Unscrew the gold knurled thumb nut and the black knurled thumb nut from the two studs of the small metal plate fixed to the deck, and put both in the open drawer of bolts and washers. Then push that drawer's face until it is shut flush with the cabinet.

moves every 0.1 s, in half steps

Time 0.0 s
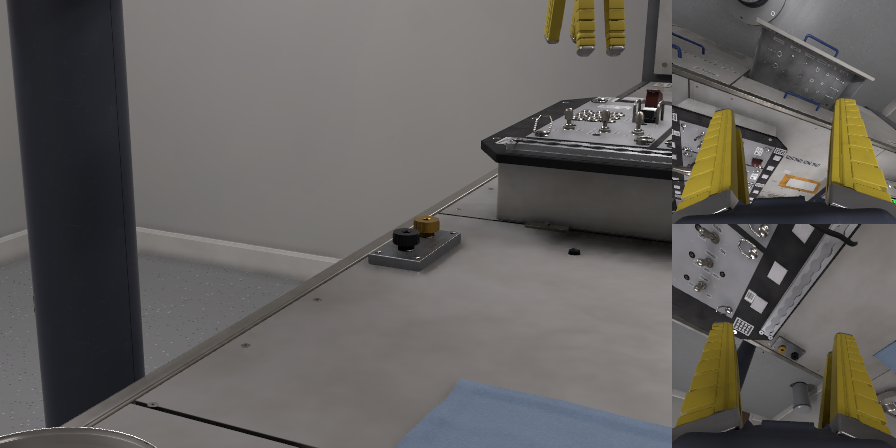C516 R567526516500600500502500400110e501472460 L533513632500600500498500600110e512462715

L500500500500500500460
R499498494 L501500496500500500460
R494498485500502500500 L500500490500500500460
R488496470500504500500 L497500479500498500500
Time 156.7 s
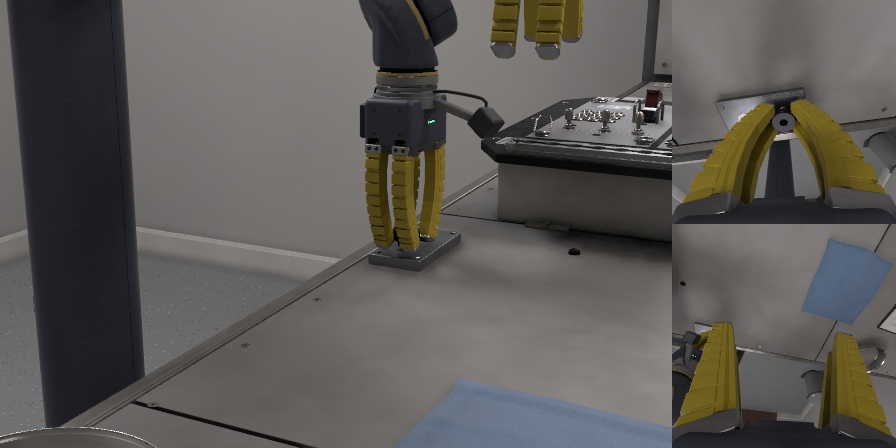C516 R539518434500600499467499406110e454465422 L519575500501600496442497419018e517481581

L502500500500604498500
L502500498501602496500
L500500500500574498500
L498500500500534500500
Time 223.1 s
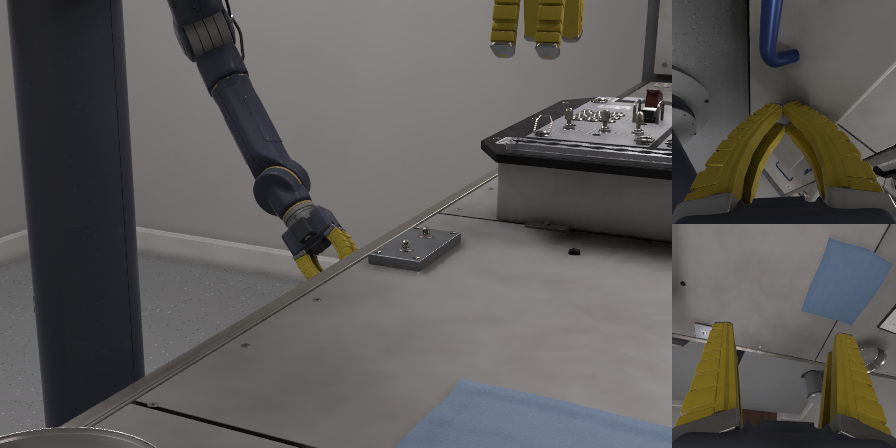C516 R539518434500600499467499406110e454465422 L507641643551562440575434496000e439538719

L524500486
L528500486
L533500485
L535500483
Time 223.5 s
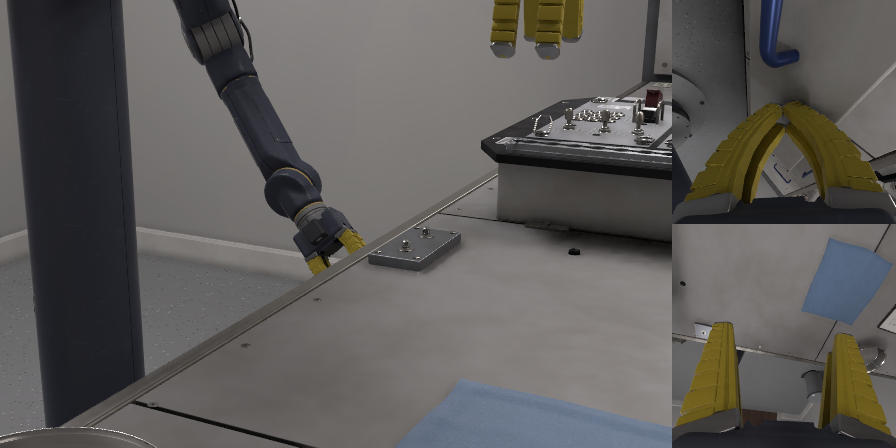C516 R539518434500600499467499406110e454465422 L512641640551562440575434496000e443539717

L537500481
L537500481
L539500482
L537498481
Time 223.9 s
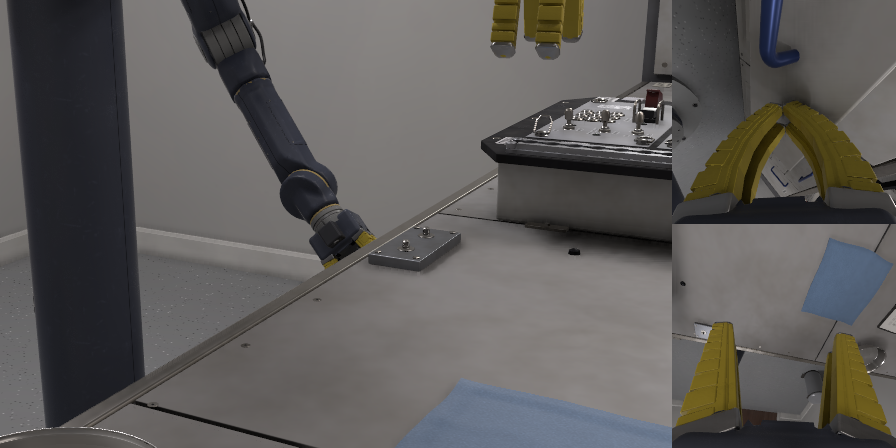C516 R539518434500600499467499406110e454465422 L519641636551562440575434496000e448540714

L537500481
L537500481
L539500482
L537500481
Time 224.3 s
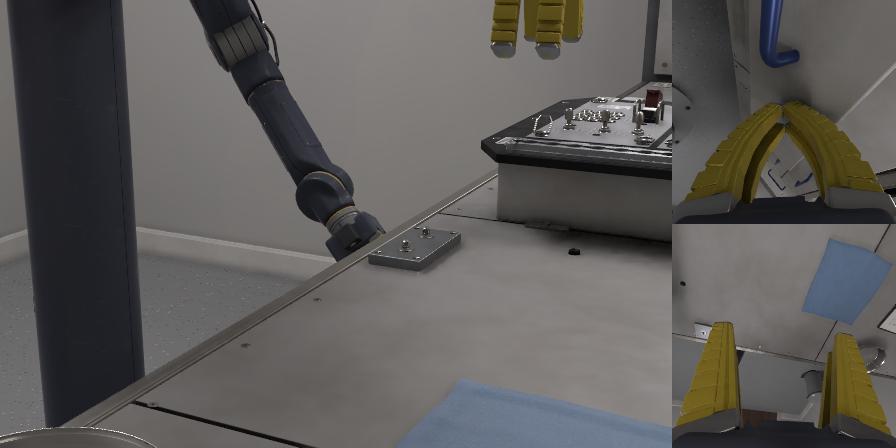C516 R539518434500600499467499406110e454465422 L527641633551562440575434496000e455541711

L537500481
L535500481
L537498481
L537498481
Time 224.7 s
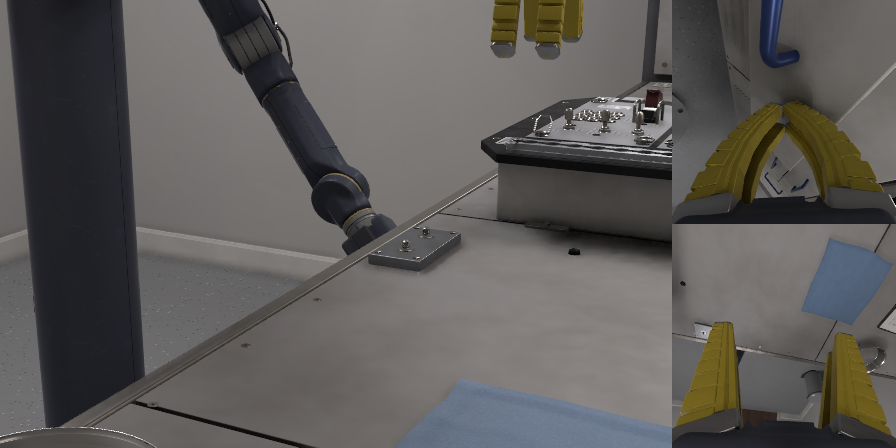C516 R539518434500600499467499406110e454465422 L533641629551562440575434496000e461542707

L537498481
L537498481
L539498482
L539498482
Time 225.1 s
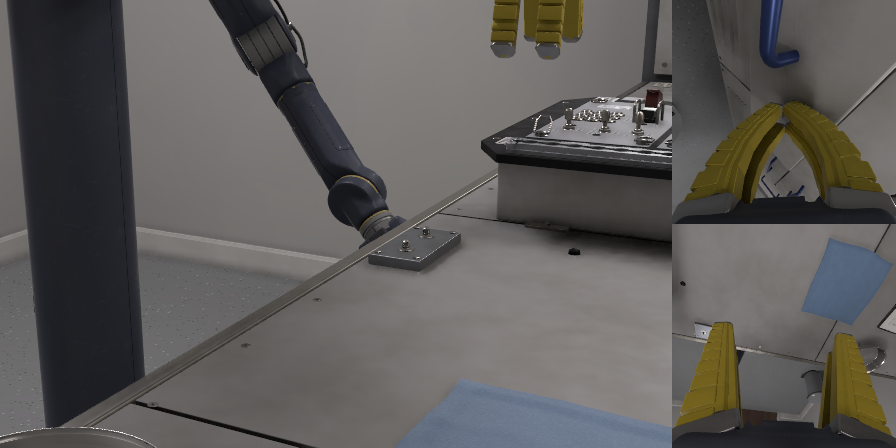C516 R539518434500600499467499406110e454465422 L541641625551562440575434496000e468542704

L539496482
L537496481
L537496483
L535498483
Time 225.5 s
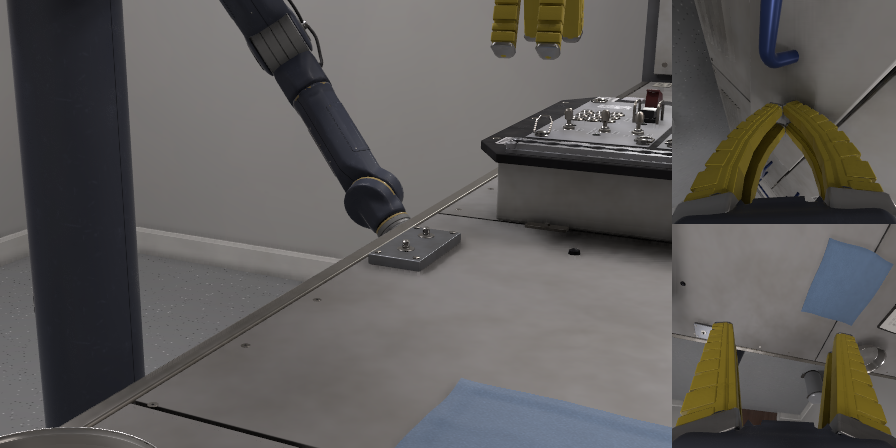C516 R539518434500600499467499406110e454465422 L548640622550562440575434496000e475541699

L535498485e524500477
L530498486e519502479
L526500488e519500483
L520500489e519498485
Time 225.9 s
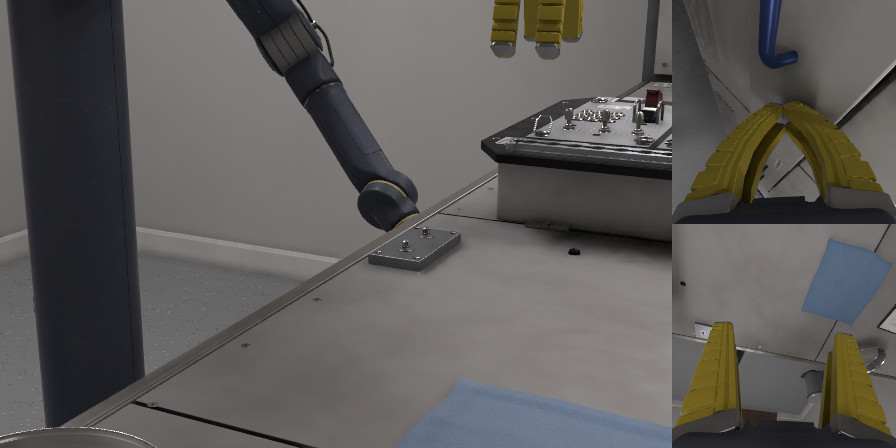C516 R539518434500600499467499406110e454465422 L553640619551562440575434496000e479541695

L518500491
L513502492
L511502494
hold
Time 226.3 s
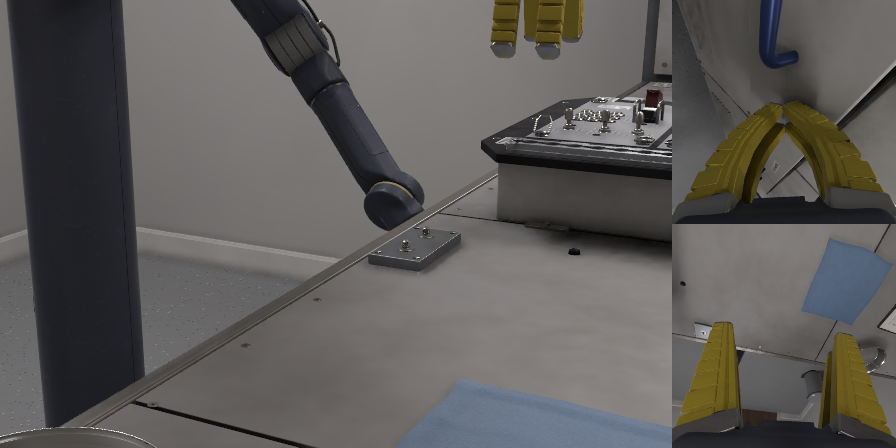C516 R539518434500600499467499406110e454465422 L556640618551561440575434496000e482540693

hold
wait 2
L503500496
L505500495
L509500495
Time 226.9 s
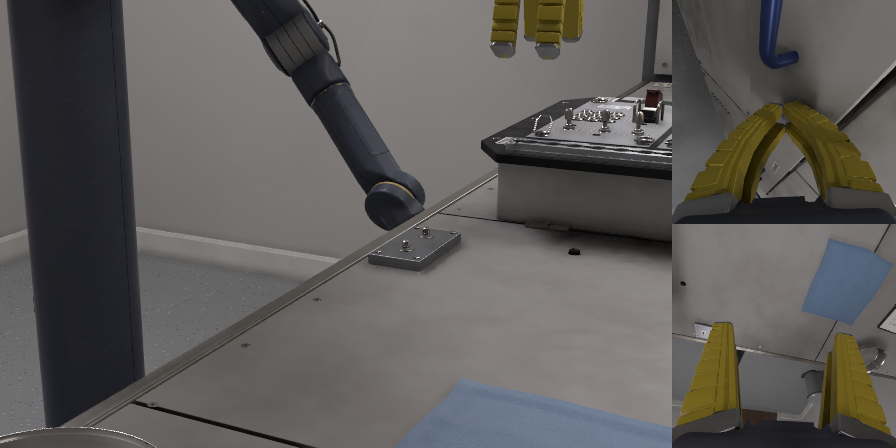C516 R539518434500600499467499406110e454465422 L556641617551562440575434496000e483540692

L511500494
L511500494
L509500493
L507500495
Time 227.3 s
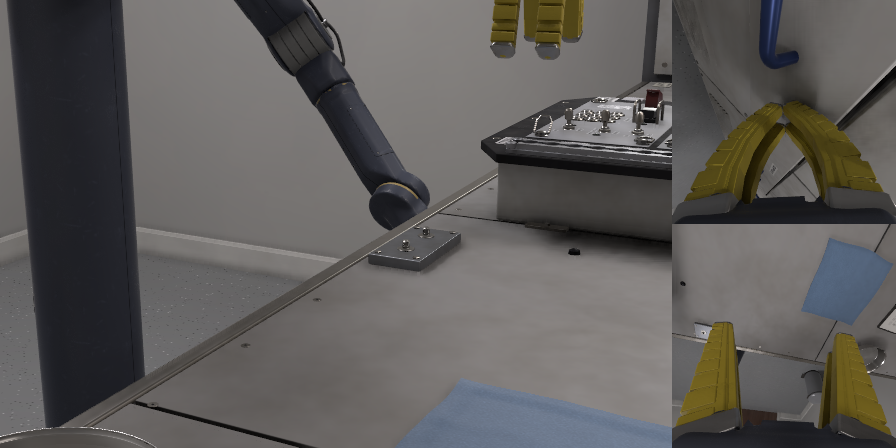C516 R539518434500600499467499406110e454465422 L558641616551562440575434496000e485540691

L505500497
L504500499
L504502499
L504500499
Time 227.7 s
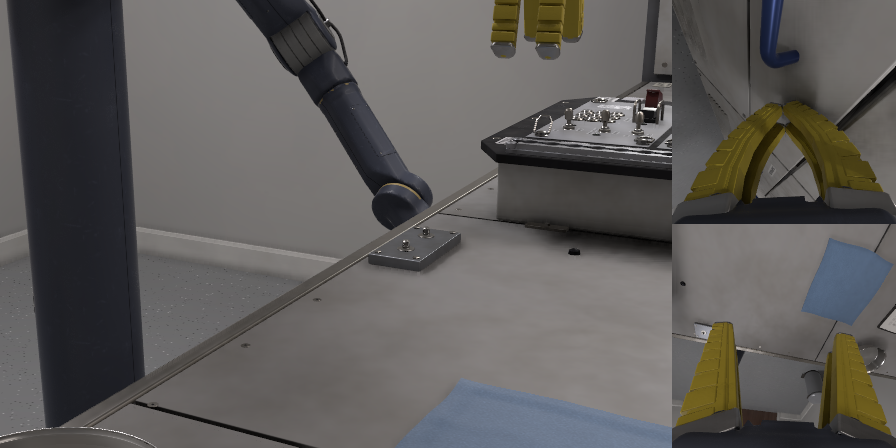C516 R539518434500600499467499406110e454465422 L559641616551562440575434496000e486540690

L504500499
L505500497
L507500497
L509500497
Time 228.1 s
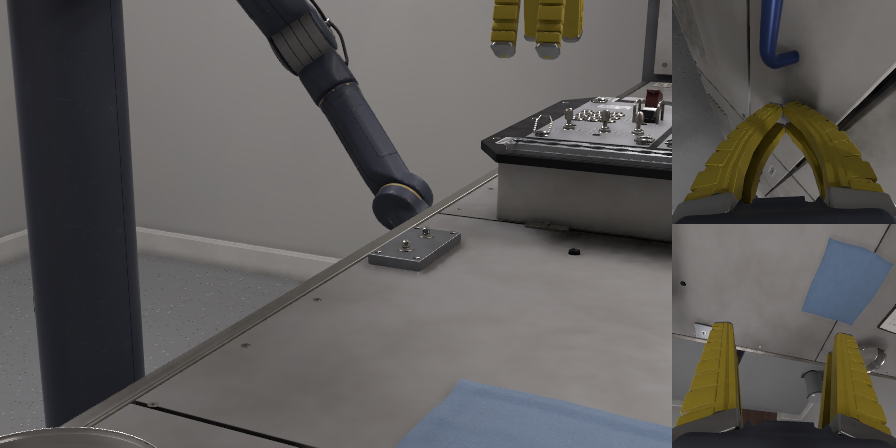C516 R539518434500600499467499406110e454465422 L559641616551562440575434496000e486540690

L511500496
hold
L500500500
hold
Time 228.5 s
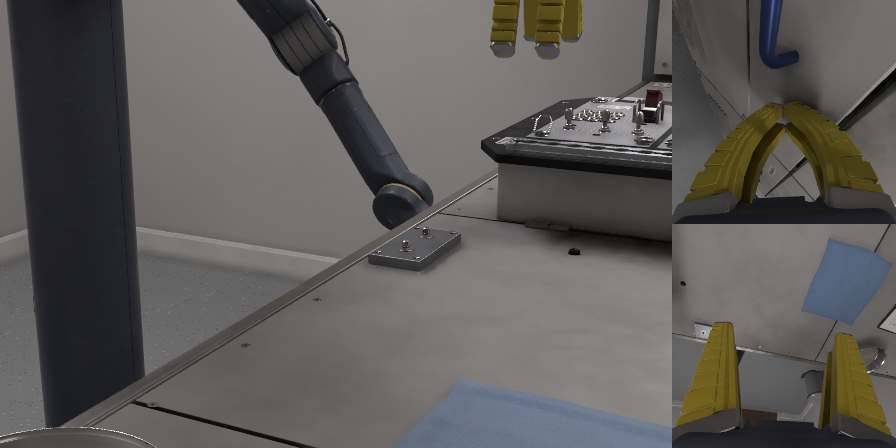C516 R539518434500600500467499406110e454465422 L559641616551561440575434496000e486540690

hold
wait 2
R500500500
hold
L498496502
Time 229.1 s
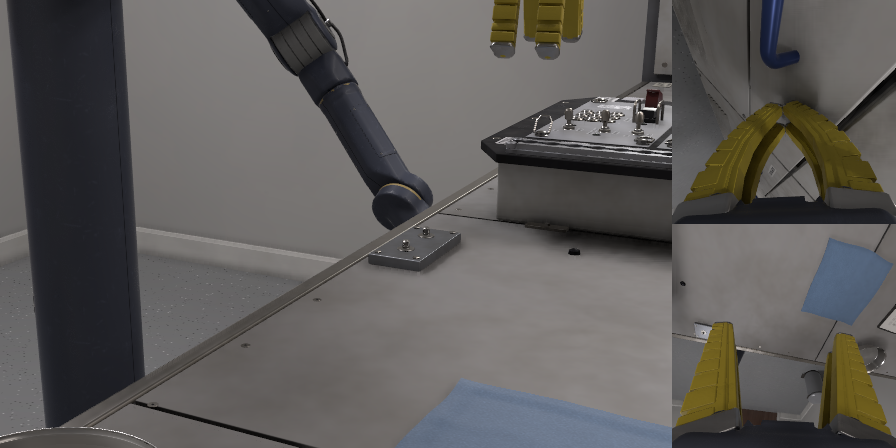C516 R539518434500600499467499406110e454465422 L559641616551562440575434496000e486540690

L493492505
L484486510
L476480512
L470474514
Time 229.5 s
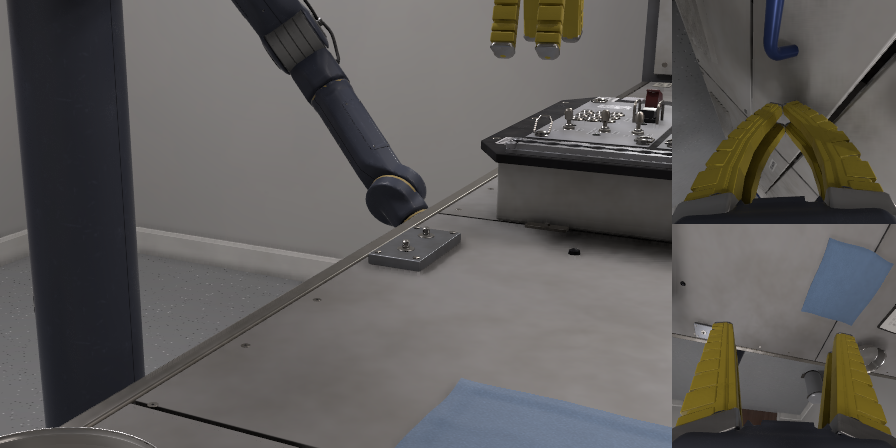C516 R539518434500600500467500406110e453465422 L555637618551562440575434496000e482540694

L467472517
L474478512
L487488506
hold
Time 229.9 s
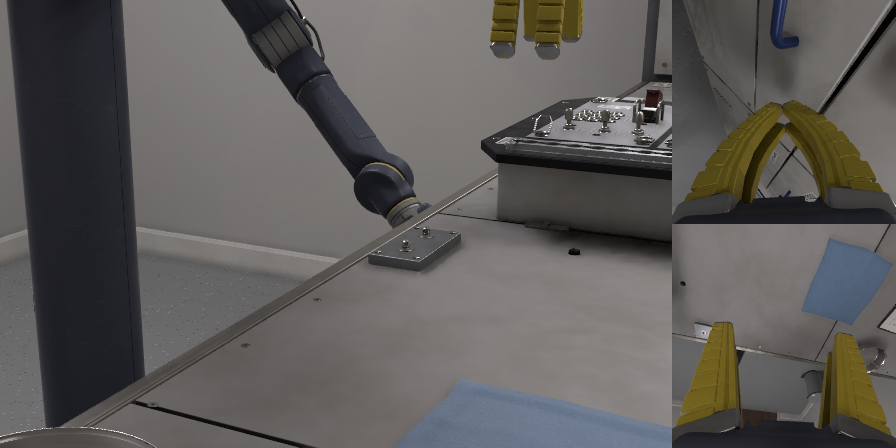C516 R539518434500600500467500406110e453465422 L551634620551562440575434496000e475540701

hold
L498498502500500500540
L485488506500500500540
L470478514500500500540
L458464520500500500540
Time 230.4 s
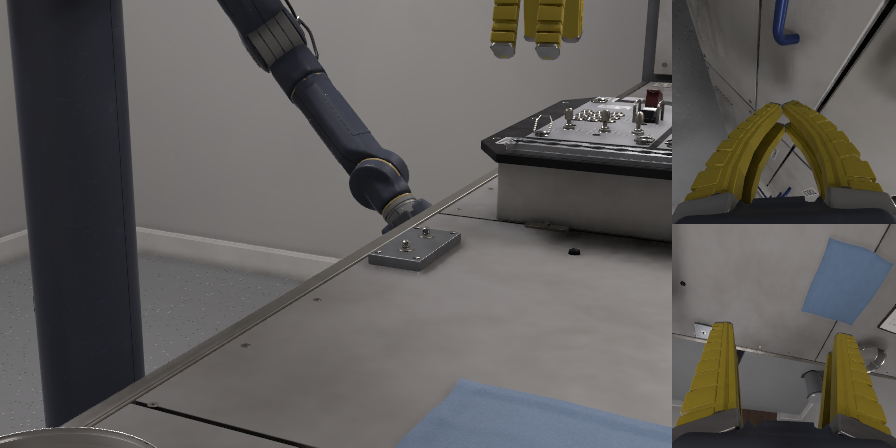C516 R539518434500600500467500406110e453465422 L548631621551562440575434496000e471540704

L452456525500500500540
L447452528498500500540
L443452528498500500540
L445452526498500500540
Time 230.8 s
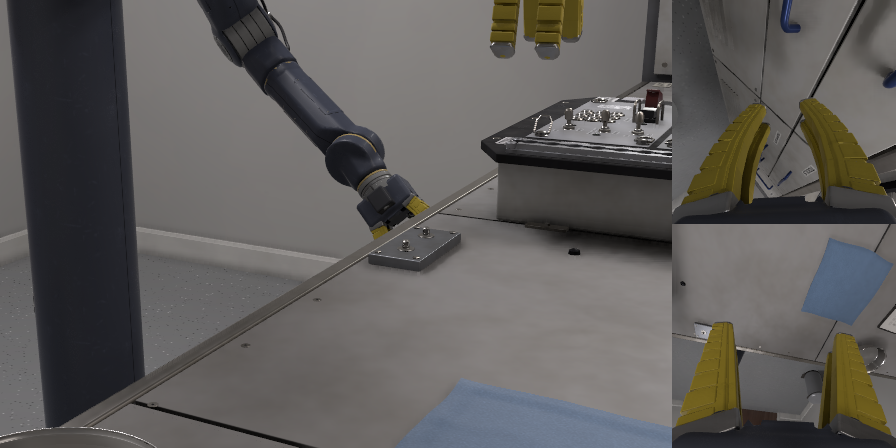C516 R539518434500600500467500406110e453465422 L537622627551562440575434496048e456538714

L450452525500500500540e432486536
L458458524500500500540e441486531
L463466517498500500535e452488523
L476476512e467490517
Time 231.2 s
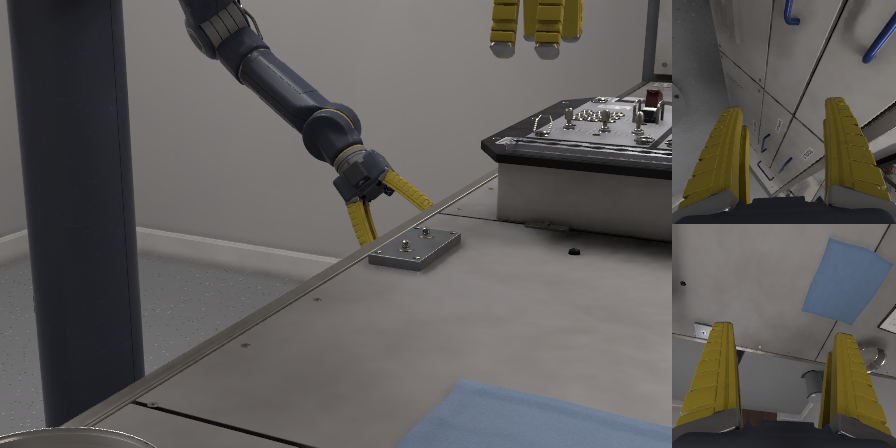C516 R539518434500600500467500406110e453465422 L528613632551562440575434496102e444535720

L483486507e478494509
L491494503e489498504
hold
hold
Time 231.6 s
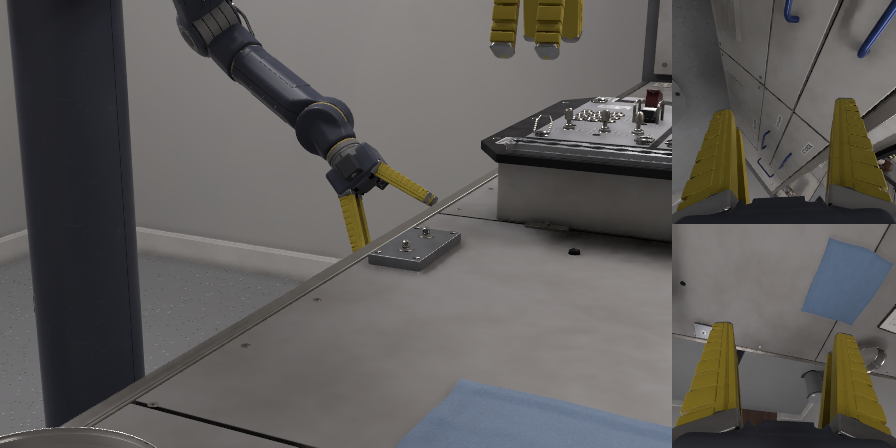C516 R539518434500600500467500406110e453465422 L526611633551562440575434496110e441535722

hold
hold
hold
hold
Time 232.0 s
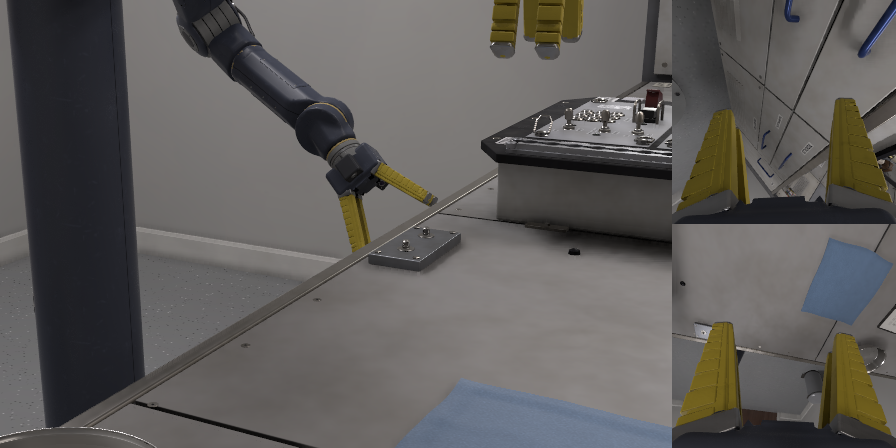C516 R539518434500600499467499406110e453465422 L526611633551562440575434496110e441535722

hold
hold
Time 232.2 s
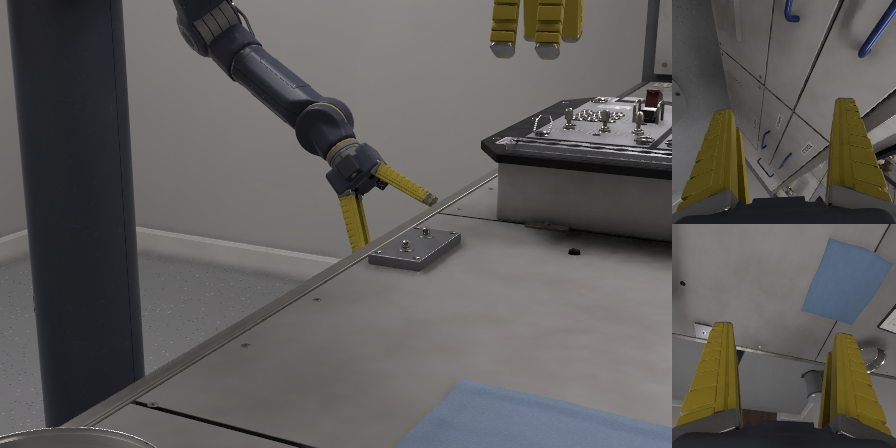C516 R539518434500600499467499406110e453465422 L526611633551562440575434496110e441535722

hold
hold
hold
hold
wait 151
done
